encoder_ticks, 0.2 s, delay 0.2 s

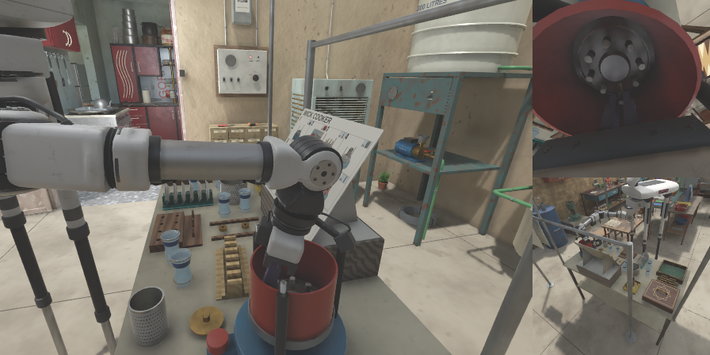R joints 41 95 -97 73 -77 98 -155, 801 -53 145, -25 -3 -97, 12 -99 0, 9. Torso joints 688. Base. Camera 885 -407 471, -24 91 -35, 97 26 2
2510,3125,939,2883,1169,3160,288,9,688,0,0,2048

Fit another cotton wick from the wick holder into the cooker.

2510,3121,937,2882,1167,3155,287,0,688,0,0,2048
